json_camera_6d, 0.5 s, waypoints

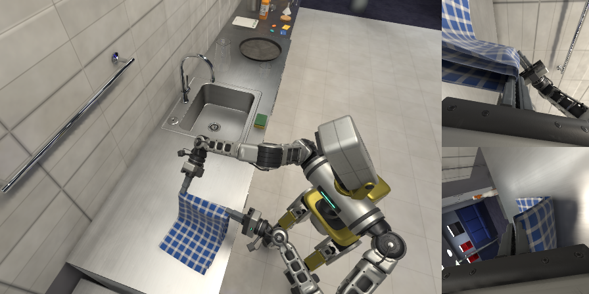R -152 178 1035, -39 92 4, 26 7 96, 4. L 30 253 984, -88 -35 31, 9 -79 -61, 3. Camera 1096, 3 -63 -78
{"right": {"position": [-0.152, 0.178, 1.035], "rotation": [-0.882, -0.385, 0.270, 0.263, 0.072, 0.962], "gripper": 0.004}, "left": {"position": [0.030, 0.253, 0.984], "rotation": [-0.461, 0.510, -0.726, 0.094, -0.786, -0.611], "gripper": 0.003}}

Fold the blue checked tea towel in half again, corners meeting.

{"right": {"position": [-0.117, 0.171, 1.137], "rotation": [-0.883, -0.382, 0.274, 0.293, 0.009, 0.956], "gripper": 0.000}, "left": {"position": [0.064, 0.246, 1.086], "rotation": [-0.422, 0.178, -0.889, 0.215, -0.933, -0.289], "gripper": 0.006}}
